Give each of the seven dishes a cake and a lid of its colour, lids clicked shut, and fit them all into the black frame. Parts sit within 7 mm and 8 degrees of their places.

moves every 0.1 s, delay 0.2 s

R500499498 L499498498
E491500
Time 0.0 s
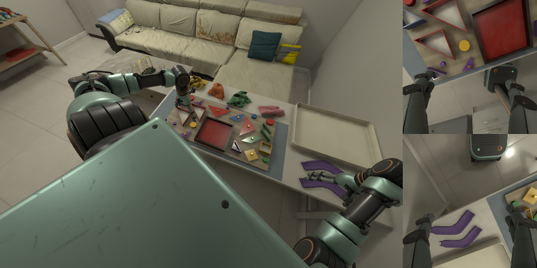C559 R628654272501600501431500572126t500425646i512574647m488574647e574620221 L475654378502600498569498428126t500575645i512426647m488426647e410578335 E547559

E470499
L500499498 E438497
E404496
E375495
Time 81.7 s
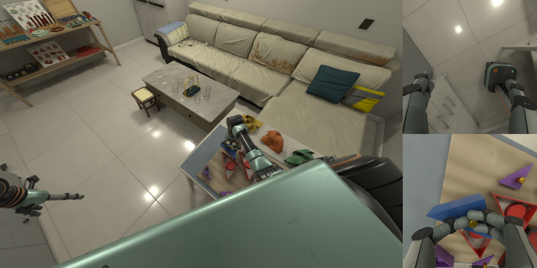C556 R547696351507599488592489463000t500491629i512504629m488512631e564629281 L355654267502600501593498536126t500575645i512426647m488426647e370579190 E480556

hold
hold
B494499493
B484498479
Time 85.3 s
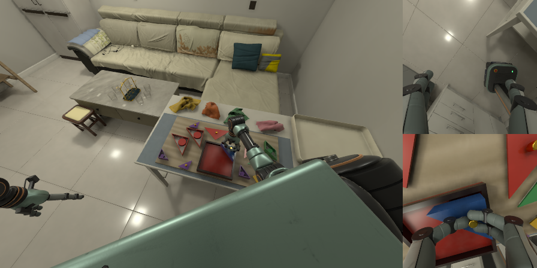C556 R546700352502599485590491456000t500491629i512504630m488512631e564628284 L355654267502600501593498536126t500575645i512426647m488426647e370579190 E480556

R502506501
R501506500t500506496m500493496
R501504500t500502499i500499500m500497499
Rt500499500i500501500m500501500
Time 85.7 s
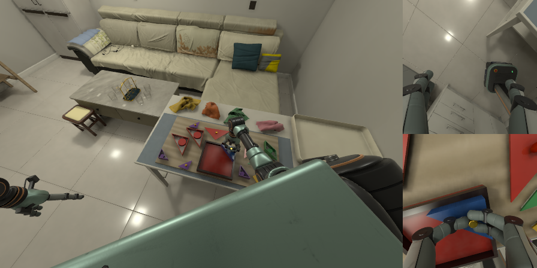C556 R547703352502599484590491457000t500491628i512504629m488512631e564627285 L355654267502600501593498536126t500575645i512426647m488426647e370579190 E480556

Rt500497500i500503500m500502500
Rt500496500i500504500m500503500
R501502499t500495500i500505501m500504500
Rt500491502i500514502m500508501
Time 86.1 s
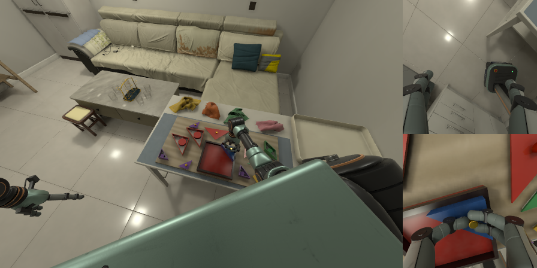C556 R547703353503599485590491456003t500490628i512505628m488513630e564627286 L355654267502600501593497536126t500575645i512426647m488426647e370580191 E480556

Rt500490503i500515503m500508501
Rt500490503i500515502m500506500
Rt500491503i500511502m500499500
Rt500488503i500511501m500500499
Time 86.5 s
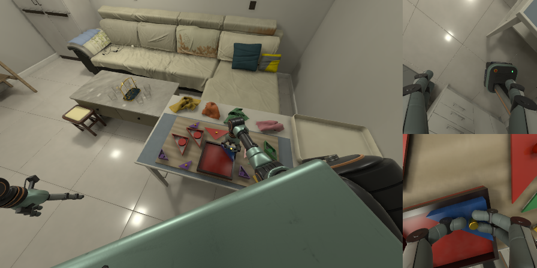C556 R547703353502599485590491457018t500484627i512516630m488521631e564627286 L355654267502600501593498536126t500575645i512426647m488426647e370579190 E480556

R500497499t500485504i500512501m500502500
R500492498t500486504
R501485499t500490502i500501500
R501481499t500499500i500495500m500501500
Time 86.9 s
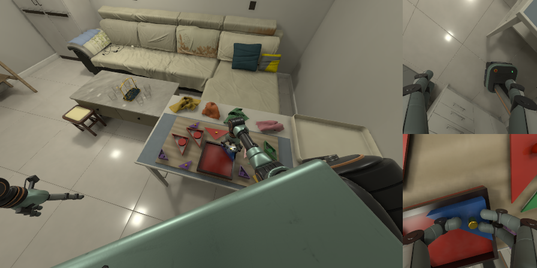C556 R547702353502599485590491457036t500472630i512529631m488522631e564627285 L355654267502600501593498536126t500575645i512426647m488426647e370579190 E480556

R502486499t500506499i500493500
Rt500508499
R501499499t500507499
hold
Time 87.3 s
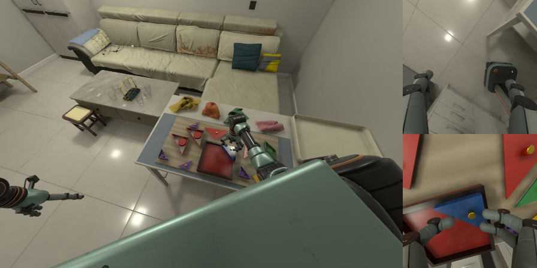C556 R547697353502599485590491456038t500470631i512526631m488524631e566627284 L355654267502600501593498536126t500575645i512426647m488426647e370579190 E480556

R502500499i500496500m500496500
R509500496501502500500t500503500i500495500m500495500
R520499492502505500500t500503500i500495500m500495500
R537499487503509500500t500504500i500495500m500496500
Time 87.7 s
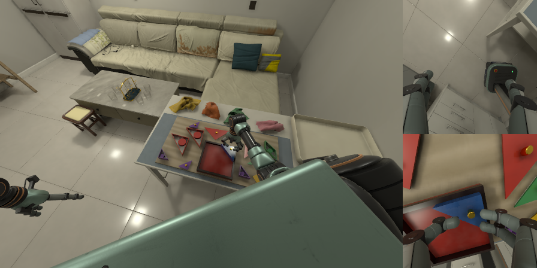C556 R548697352502599485590491456030t500475630i512523631m488522631e567627284 L355654267502600501593498536126t500575645i512426647m488426647e370579190 E480556

R553500484503512499500t500504500i500497500
R562500480503514499500
R563502479504515499500t500500499i500499499m500499499
R561509479504515498500t500502498i500497499m500497499
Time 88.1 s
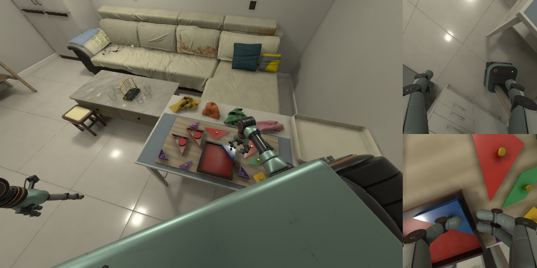C556 R564697347502599488583492444021t500479630i512518631m488518631e586624276 L355654267502600501593497536126t500575645i512426647m488426647e370579190 E480556

R556517482504514498500t500500499i500499499m500499499
R542521486503511498500t500503499i500498499m500498499
R527519490501507499500t500501501i500501501m500501501
R512512495
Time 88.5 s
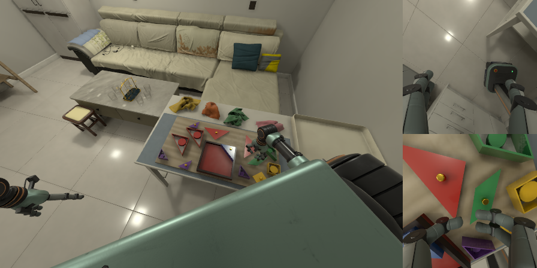C556 R588702340502600494569494428018t500481629i512516630m488516630e602615270 L355654267502600501593498536126t500575645i512426647m488426647e369580190 E480556

R504504498501501500500m500502501
Ri500501500
hold
hold
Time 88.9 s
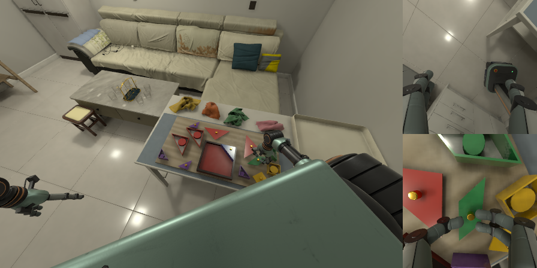C556 R592706338503600495566494425018t500482629i512517631m488517631e603615268 L355654267502600501593498536126t500575645i512426647m488426647e370580190 E480556

R500499499
R499502499
R499507498
R498511498
R499511499
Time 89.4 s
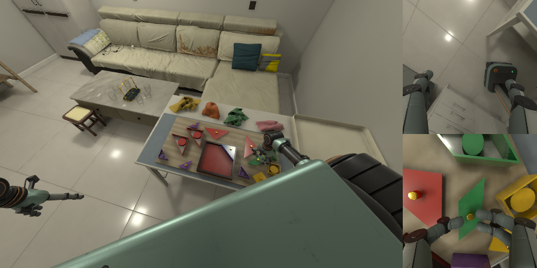C556 R592707338503600495566494425019t500482630i512517631m488517631e602616269 L355654267502600501593498536126t500575645i512426647m488426647e370580190 E480556

R499509500t500501500i500499500m500499500
R500507499t500504498i500497499m500497499
R500504499500500499500t500505500i500495500m500495500
Ri500495500m500495500
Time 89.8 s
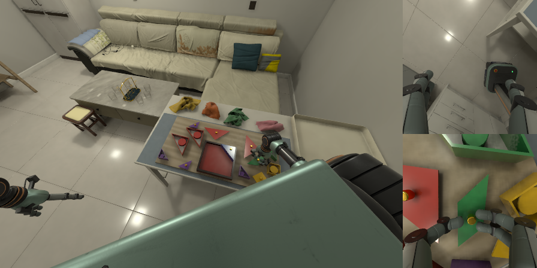C556 R591711338503600495566494425018t500482630i512517630m488517631e599618269 L355654267502600501593498536126t500575645i512426647m488426647e370580190 E480556

Rt500503501i500496500m500495500
Rt500503500i500495500m500495500
Rt500503500i500501500m500495500
Rt500501500i500501500m500495500
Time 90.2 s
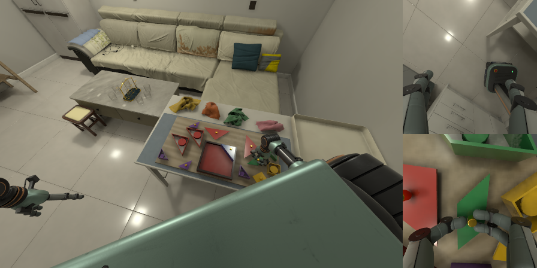C556 R591712337504600494566493425008t500487630i512513631m488512631e598618269 L355654267502600501593498536126t500575645i512426647m488426647e370580190 E480556

Rt500500499i500498499m500499499
R500499499t500503497i500495498m500497497
Rt500505496i500493497m500496496
Ri500495498m500496498
R500495499t500506497
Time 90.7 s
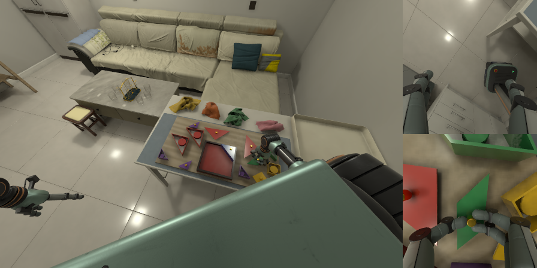C556 R591712337503600495566494425005t500488629i512511630m488509630e598618269 L355654267502600501593498536126t500575645i512426647m488426647e370580190 E480556

R500488499
R502479500500497500500i500495498
R506471502500492500500m500495498
R512472506500482501500t500506497i500493497
